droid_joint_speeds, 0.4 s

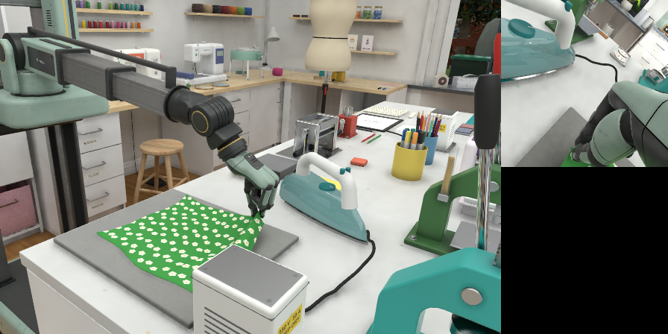R joints 2 85 202 187 11 -49 -19, 941 6 61, 0 0 -100, 98 20 0, 0, tips 15 37 125, 18 50 125, 6 45 63, -10 43 55. Torso joints 627. Camera 1362 -622 450, -55 76 -35, 80 59 3

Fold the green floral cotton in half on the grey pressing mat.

[0.14, 0.08, 0.001, 0.002, -0.13, -0.05, 0.23, 1.00, 0.000, 0.000, 0.000, 0.000, 0.000, 0.000, 0.000, 0.000, 0.000, 0.000, 0.000, 0.000, 0.000]
